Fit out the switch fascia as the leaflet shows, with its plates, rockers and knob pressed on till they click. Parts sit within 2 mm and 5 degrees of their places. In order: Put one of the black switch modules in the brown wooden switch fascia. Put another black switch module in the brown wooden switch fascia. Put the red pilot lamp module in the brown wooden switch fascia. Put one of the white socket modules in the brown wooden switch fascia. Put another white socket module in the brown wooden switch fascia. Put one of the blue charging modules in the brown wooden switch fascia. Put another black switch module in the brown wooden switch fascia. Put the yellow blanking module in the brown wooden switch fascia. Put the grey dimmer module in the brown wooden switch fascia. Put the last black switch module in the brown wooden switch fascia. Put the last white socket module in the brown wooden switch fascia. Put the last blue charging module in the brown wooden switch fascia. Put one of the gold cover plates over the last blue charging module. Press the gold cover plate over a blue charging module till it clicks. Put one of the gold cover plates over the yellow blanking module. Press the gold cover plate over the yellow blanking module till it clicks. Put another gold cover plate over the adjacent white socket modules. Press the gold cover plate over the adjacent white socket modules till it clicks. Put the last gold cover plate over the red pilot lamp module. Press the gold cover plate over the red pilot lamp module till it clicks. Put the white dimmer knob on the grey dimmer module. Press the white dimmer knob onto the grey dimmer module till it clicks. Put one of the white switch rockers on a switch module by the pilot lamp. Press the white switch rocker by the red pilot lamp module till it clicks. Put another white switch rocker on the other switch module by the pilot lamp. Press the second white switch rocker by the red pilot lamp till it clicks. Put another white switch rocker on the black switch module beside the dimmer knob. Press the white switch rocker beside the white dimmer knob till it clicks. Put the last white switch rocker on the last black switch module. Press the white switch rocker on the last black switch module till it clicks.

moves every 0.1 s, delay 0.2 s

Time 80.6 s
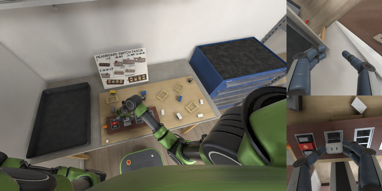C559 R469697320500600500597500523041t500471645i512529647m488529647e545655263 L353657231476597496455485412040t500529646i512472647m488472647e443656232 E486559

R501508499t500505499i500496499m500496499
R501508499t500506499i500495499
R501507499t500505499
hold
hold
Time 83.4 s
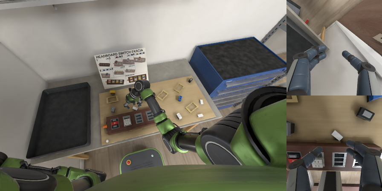C559 R482694348499600500594501535061t500460645i512539647m488539647e540653276 L353657231476597496455486412040t500529646i512472647m488472647e443656232 E486559

R536499570501490500500
R532504562501492500500
R527509550501494500500
R518516532501496500500
R510519517501497499500
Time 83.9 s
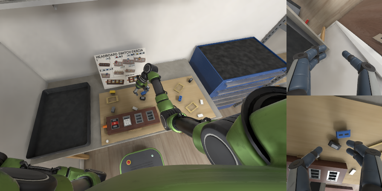C559 R497695377499600500588501548061t500460645i512539647m488539647e537644300 L353657230476597496455485412040t500529646i512472647m488472647e443656231 E486559

R504515506
hold
hold
hold
hold
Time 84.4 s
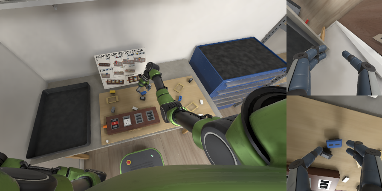C559 R501701383500600500586500551061t500460645i512539647m488539647e537640309 L353657230476597496455485412040t500529646i512472647m488472647e443656231 E486559

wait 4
R501505499500501501500
R501509499
R501512499
R501511499
R500510500
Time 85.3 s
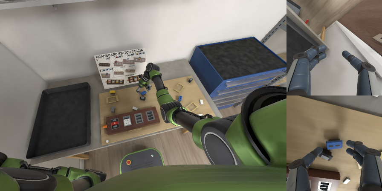C559 R501703383500600500586500551061t500460645i512539647m488539647e537640308 L353657230476597496455485412040t500529646i512472647m488472647e443656232 E486559

R500509499
R500506499
hold
hold
hold
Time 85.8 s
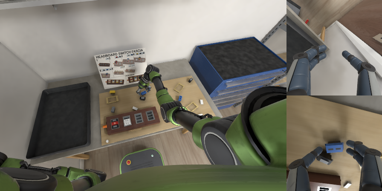C559 R500707383500600500586500551061t500460645i512539647m488539647e537639309 L353657230476597496455485412040t500529646i512472647m488472647e443656231 E486559

Rt500504500i500496500m500496500
Rt500507500i500493500m500493500
Rt500508499i500494499m500494499
Rt500502500i500497500m500497500
Rt500505500i500495500m500495500
hold
Ri500496500m500495500
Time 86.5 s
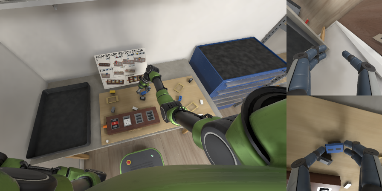C559 R500707383500600500586500551049t500467645i512533646m488533646e537639309 L353657230476597496455485412040t500529646i512472647m488472647e443656231 E486559

Rt500512497i500491498m500491498
R501498499t500515496i500489498m500489498
R501492499t500512497i500491498m500491498
R501484499t500509498
R500471498500501500500t500507499i500493499m500493499
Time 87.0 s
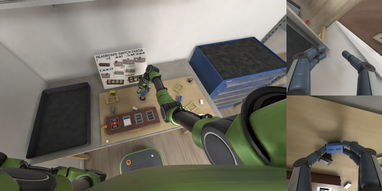C559 R500707383500600500586500551038t500473645i512528646m488528646e537639309 L353657230476597496455485412040t500529646i512472647m488472647e443656231 E486559

R498462494500502500500t500506499i500494499m500494499
R493460485500503500500t500505499i500495499m500495499
R487465474500504500500t500504499i500496499m500496499
R479477460499506500500t500503500i500497500m500497500
R472487448499508500500
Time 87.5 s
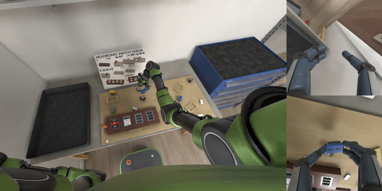C559 R500696382499600500587500549039t500472645i512528646m488528646e537641306 L353657230476597496455485412040t500529646i512472647m488472647e443656231 E486559

R467495440499509500500
R464498435500509500500t500503499i500498499m500498499
R463499433500510500500t500502499
R463500432500510500500i500499500m500499500
R464500433500510501500t500502500i500498500
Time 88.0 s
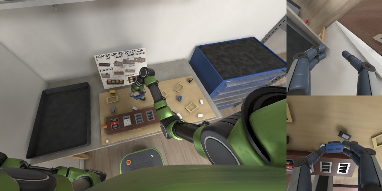C559 R488690361500600500592500539040t500471645i512528647m488528647e537649289 L353657230476597496455485412040t500529646i512472647m488472647e443656232 E486559

R466500436500509501500t500505499i500496499m500496499
R471503444499507501500t500506499i500495499m500495499
R476506454499505501500t500505499
R484512469t500504499m500496499
R491514481i500497500m500497500
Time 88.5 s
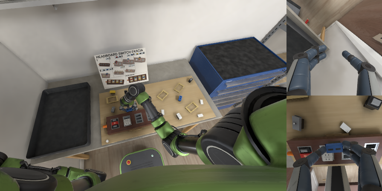C559 R472690334500600501597500526039t500472645i512528646m488528646e540654271 L353657230476597496455485412040t500529646i512472647m488472647e443656232 E486559

R496511492500501500500t500503500
hold
R501502498i500497499m500498499
Rt500502499i500498499
R501500499
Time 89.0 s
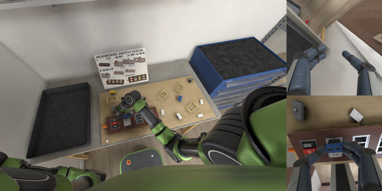C559 R467694326500600500597500523040t500471646i512528647m488528647e541655267 L353657231476597496455485412040t500529646i512472647m488472647e443656232 E486559

Rt500501500i500499500m500499500
Rt500503500i500498500m500498500
Rt500506499i500496500m500496500
hold
Rt500504499i500496499
Rt500503499i500497499m500497499
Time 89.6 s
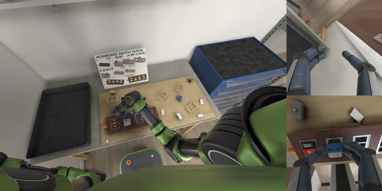C559 R467695326500600500597500523040t500472646i512529647m488529647e542655267 L353657230476597496455485412040t500529646i512472647m488472647e443656232 E486559

R501501499t500502499
R502503499501499501500t500502500i500498500m500498500
R502506499t500502500
R502508499t500503500m500498500
R501508499
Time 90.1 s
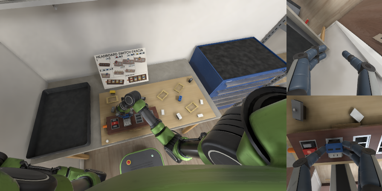C559 R467695326500600500597500523040t500471645i512528647m488528647e542655267 L353657230476597496455485412040t500529646i512472647m488472647e443656232 E486559

R501508499t500502499m500498499
R501508499
R501508499t500501500
R501508500m500499500
R501508500t500503500m500498500
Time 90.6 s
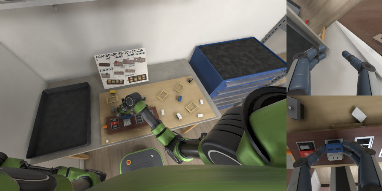C559 R468699326499600501597500524040t500471645i512528647m488528647e543655266 L353657230476597496455485412040t500529646i512472647m488472647e443656232 E486559

R501507500
hold
R501502499t500502499
Rm500499500
Ri500499500
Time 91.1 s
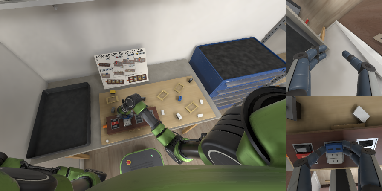C559 R468702326499600501597500524040t500471646i512528647m488528647e543655266 L353657230476597496455485412040t500529646i512472647m488472647e443656232 E486559

Rt500501500
hold
Ri500499500m500499500
Rt500499500i500501500m500501500
Rt500498500i500502500m500502500
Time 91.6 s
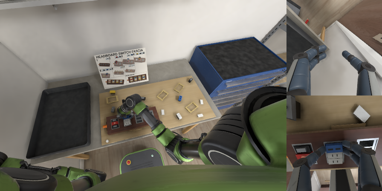C559 R468702326499600501597500524041t500471645i512529647m488529647e543655266 L353657230476597496455485412040t500529646i512472647m488472647e443656232 E486559

Rt500497500i500504500m500504500
Rt500496500i500505500m500505500
Rt500492500i500508500m500508500
hold
hold
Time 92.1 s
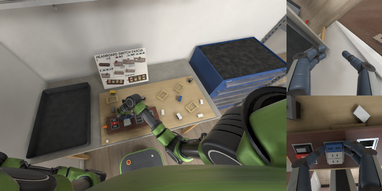C559 R468702326499600501597500524049t500467645i512533647m488533647e543655266 L353657230476597496455485412040t500529646i512472647m488472647e443656232 E486559

hold
R501499499
R501493499
R501485499
R501474499
R501464499
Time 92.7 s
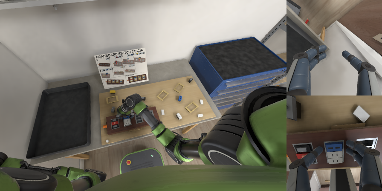C559 R468701326499600501597500524060t500461645i512538647m488538647e543655266 L353657230476597496455485412040t500529646i512472647m488472647e443656232 E486559

R501458500
R501458500
R501465499
R501474499
R501484499
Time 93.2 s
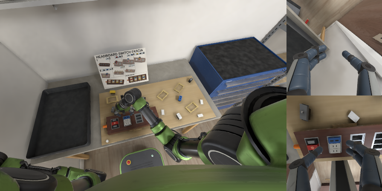C559 R468686326499600501597501524060t500461645i512538647m488538647e541655268 L353657230476597496455485412040t500529646i512472647m488472647e443656232 E486559

hold
hold
hold
hold
B500492500
B500478500
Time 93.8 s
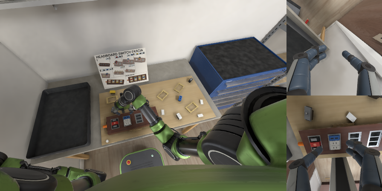C559 R468681326499600501597500524060t500461645i512538647m488538647e540655269 L353657230476597496455485412040t500529646i512472647m488472647e443656232 E486559

B500463500
B499452499
B499447499
B500450499
B500460499
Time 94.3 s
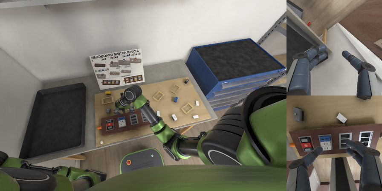C559 R470681326500600501597500524060t500461645i512538647m488538647e543655269 L355658231476597496455486412040t500529646i512472647m488472647e446656232 E486559

B500474500
hold
hold
hold
hold
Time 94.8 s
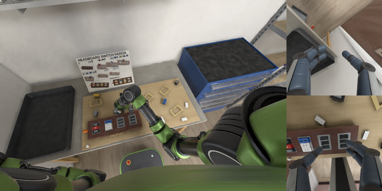C559 R466681325499600501597501524060t500461645i512538647m488538647e537654269 L352657230475597496456485412040t500529646i512472647m488472647e440656231 E486559

hold
hold
hold
hold
hold
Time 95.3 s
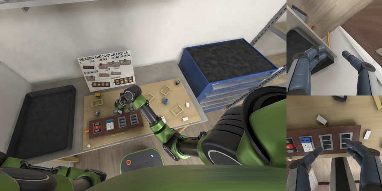C559 R468681326499600501597501524060t500461645i512538647m488538647e540655269 L353657231476597496455485412040t500529646i512472647m488472647e443656232 E486559

hold
hold
hold
hold
R501502499 L502502499
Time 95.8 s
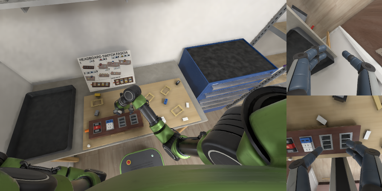C559 R468681326499600501597500524060t500461645i512538647m488538647e540655269 L353657231476597496455486412040t500529646i512472647m488472647e443656232 E486559

R501509499e500509500 L501509499e501509500
R501519499e500518500 L501519499e501518500
R501526499e500525500 L501525499e500525500
R501527500e500527500 L501526500e500527500
R501522500e499526501 L501522500e497526501
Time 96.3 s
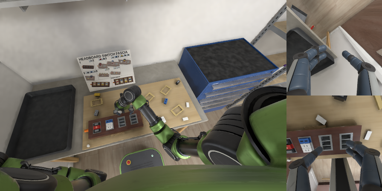C559 R468682326499600501597500524060t500461645i512538647m488538647e540655269 L353658230476597496455486412040t500529646i512472647m488472647e444656232 E486559

R501514499e499518501 L501514499e497518501
R501505499
hold
R501500499
hold
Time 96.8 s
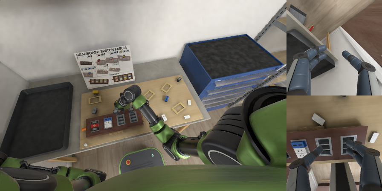C559 R468681326499600501597500524060t500461645i512538647m488538647e540654269 L353657230476597496455485412040t500529646i512472647m488472647e443656232 E486559

hold
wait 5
R509500505500501500500t500505500i500495499m500495499
R518500513500503500500
R531500523499505500500t500505500i500495500m500495500
R541500531499508500500t500505500i500495500m500495500
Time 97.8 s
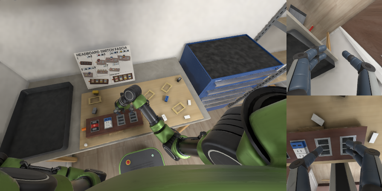C559 R469681327499600501597500523056t500463646i512536647m488536647e540655269 L353657230476597496455486412040t500529646i512472647m488472647e443656232 E486559

R551500539499510499500t500505500i500495500m500495500
R558500544499512499500i500498500m500498500
R562500547499514499500t500512497i500491498m500491498
R564500548498516499500t500504499i500497500m500497500
R564500548498517499500t500498500i500499500m500500501
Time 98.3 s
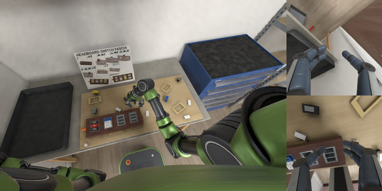C559 R488681341500600499599501510043t500470645i512530647m488530646e542655271 L353657230476597496455486412040t500529646i512472647m488472647e443656232 E486559

R564500549498517499500i500503501m500503501
R564500549498518499500t500496501
R564500549498518499500
R564500549498519499500
R564500548498519499500
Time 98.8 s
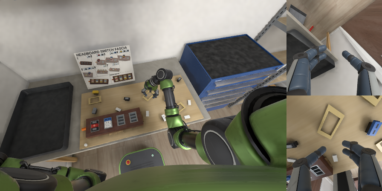C559 R515682362499600495599500485041t500470645i512528647m488529647e545653280 L353657230476597496455486412040t500529646i512472647m488472647e443656232 E486559

R564500548498519499500
R564500548498518500500
R564500549498518500500
R564500549498517500500
R564500549498517500500
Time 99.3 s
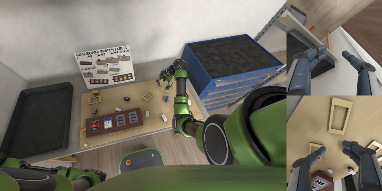C559 R542682383497600491591499459041t500470645i512529647m488529647e552648295 L353657230476597496455486412040t500529646i512472647m488472647e443656232 E486559

R564500548499516500500
R562500547499515500500
R559502544499513500500
R549508537500511500500
R538515529500508500500
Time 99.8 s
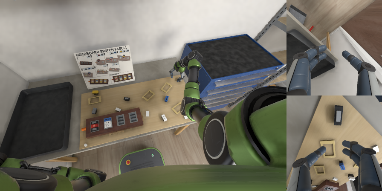C559 R568683403494599489579498439041t500470645i512529647m488529647e563636313 L353657230476597496455485412040t500529646i512472647m488472647e443656231 E486559

R523520517501506499500
R511521508
R503515502501502499500
hold
hold
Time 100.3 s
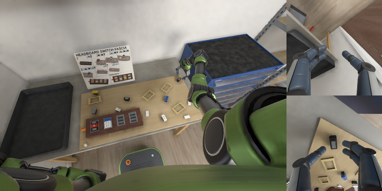C559 R581690413493599489572497431041t500470645i512529647m488529647e571623325 L353657230476597496455485412040t500529646i512472647m488472647e443656231 E486559

hold
hold
hold
hold
R499499499
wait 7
R497504496
R496508495
